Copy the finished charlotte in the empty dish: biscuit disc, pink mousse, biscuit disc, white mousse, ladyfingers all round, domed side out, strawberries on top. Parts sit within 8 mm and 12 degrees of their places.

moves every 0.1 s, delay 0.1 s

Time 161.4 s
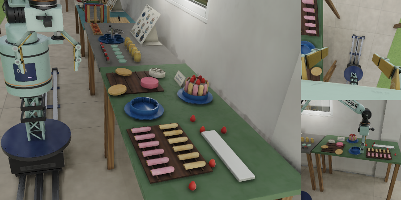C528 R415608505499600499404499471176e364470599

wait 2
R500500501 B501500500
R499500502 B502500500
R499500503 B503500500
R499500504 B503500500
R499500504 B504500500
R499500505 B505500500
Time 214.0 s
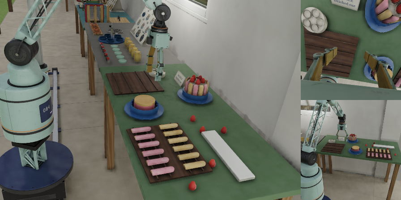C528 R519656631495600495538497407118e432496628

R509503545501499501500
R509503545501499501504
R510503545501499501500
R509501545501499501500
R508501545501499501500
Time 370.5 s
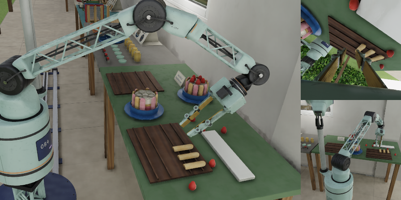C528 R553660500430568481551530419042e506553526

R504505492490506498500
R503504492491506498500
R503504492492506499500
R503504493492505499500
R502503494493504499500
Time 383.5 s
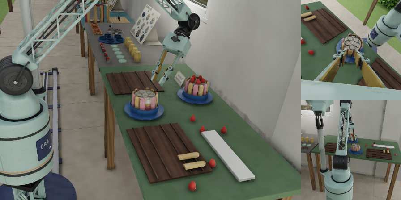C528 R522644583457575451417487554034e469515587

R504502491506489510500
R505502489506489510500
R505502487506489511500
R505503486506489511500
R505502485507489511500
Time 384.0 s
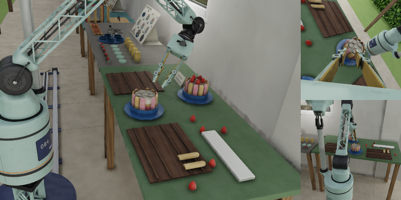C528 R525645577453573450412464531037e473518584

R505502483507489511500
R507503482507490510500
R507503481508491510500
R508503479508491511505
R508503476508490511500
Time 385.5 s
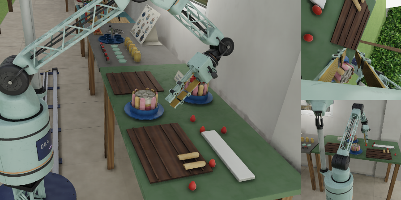C528 R540651538437565459451425456041e493533559

R511504467511492508497
R512505467511491507500
R512506468511491507500
R512507468512491507500
R511507468512491507500
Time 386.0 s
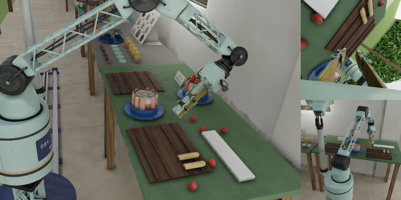C528 R546654520433565464470432433042e499540546

R510505468512491506500
R512505469512490505500
R511504471512490505500
R511506474511491505500
R510506475511491505500
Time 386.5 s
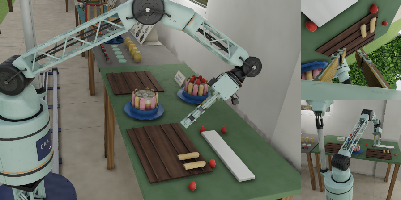C528 R552657503431565470490450414042e504548533

R508506476511490505500
R507506477511490504500
R508505480510491504500
R507504482509492504500
R505504484509492503500
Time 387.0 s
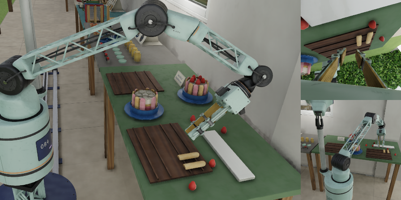C528 R557659491430566473509471405042e508557524

R504503486508493503500
R504504488508493503500
R504505489507493503500
R503502491506494502500
R503503493506495502500
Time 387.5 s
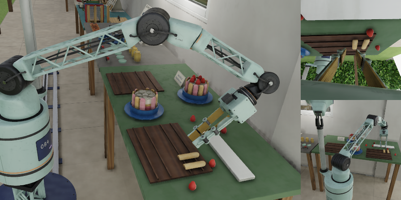C528 R559662483429566475523489403042e510563519

R502504494505495502500
R502508495504495502500
R501510496504496501500
R501512496
R500511498501499500500
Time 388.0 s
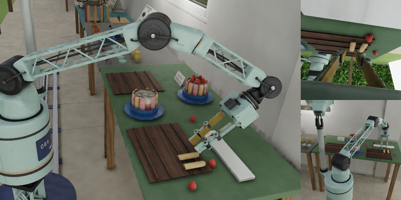C528 R560665480429566475532499405042e512566517

R500511499
R500509499
R501507499
R501504500
R500502500
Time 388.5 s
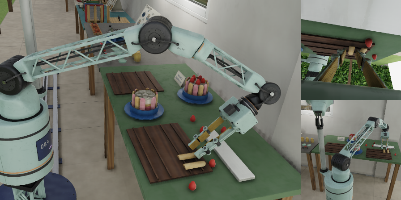C528 R561670479429566476533500406042e513569516

hold
hold
hold
R500502499
R500504499
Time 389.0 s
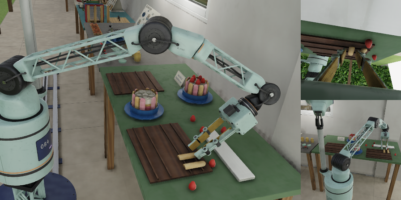C528 R561671479429566475533500406042e513569516

R501504499
R501503499
hold
hold
R500499500500500500479
hold
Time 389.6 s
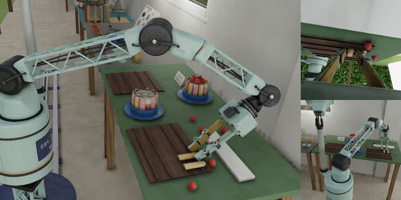C528 R561672479429566475533500406042e513571516

hold
hold
hold
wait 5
R500497500
R500492500
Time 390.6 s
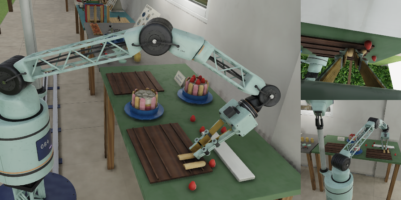C528 R561672479429566475533500406025e513571516

R500485500501500500500
R499481500503499500500
R496482503507497500500
R494486507511495500500
R492489511514494499500
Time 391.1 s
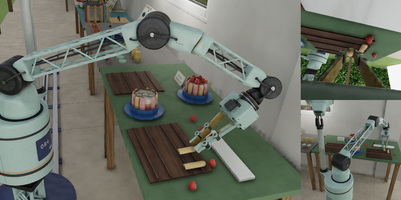C528 R560664480430568478536507407025e511565516

R491491513515494499500
R491490514516494498500
R491490514516494498500
R489490515516494498500
R489492517516493498500
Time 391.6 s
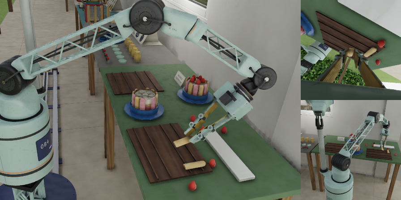C528 R555658487434574488549531419025e504551515

R489493517516493498500
R489493518516493497500
R487492519516493497500
R486492521516493497500
R486492521515493497500
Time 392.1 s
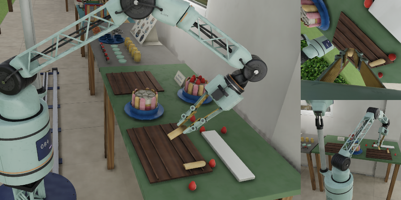C528 R548654498439579501562549439025e496539515

R485491522515493496500
R485491522516493496500
R484492522516493496500
R483493522516493496500
R482492523515493495500
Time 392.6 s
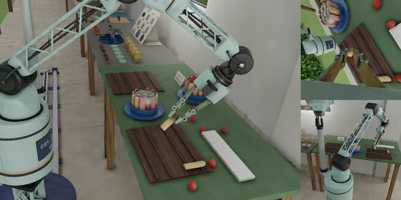C528 R539650510443581514574558465025e487526517

R484492523515494494500
R485493523515494494500
R484494522515493494500
R483495522515493494500
R484496522515494493500
